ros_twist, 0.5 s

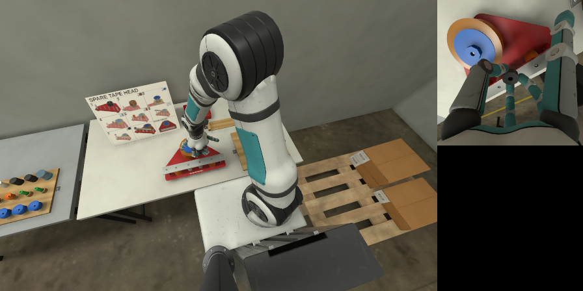R 412 161 1018, 0 -1 -100, -100 3 0, 26, tips 0 -18 146, 100 -32 140, 13 17 146, -14 19 146, -90 -29 145. Base. Head -15 61. Camera 5 171 1776, 47 -13 -87, -26 -97 0

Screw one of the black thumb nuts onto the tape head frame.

twist: {linear: {x: -0.051, y: 0.225, z: -0.004}, angular: {x: 0.00, y: -0.01, z: 0.78}}
gripper: {position: 0.012}
thumb: {thumb_x: 0.000, thumb_y: 0.000, thumb_z: 0.000}
index: {index_x: 0.000, index_y: 0.000, index_z: 0.000}
middle: {middle_x: -0.002, middle_y: 0.001, middle_z: 0.000}
ring: {ring_x: 0.000, ring_y: 0.000, ring_z: 0.000}
little: {little_x: 0.000, little_y: 0.000, little_z: 0.000}
cmd_vel: {linear: {x: 0.000, y: 0.000}, angular: {z: 0.000}}
head: {pan: 0.00, tilt: 0.00}
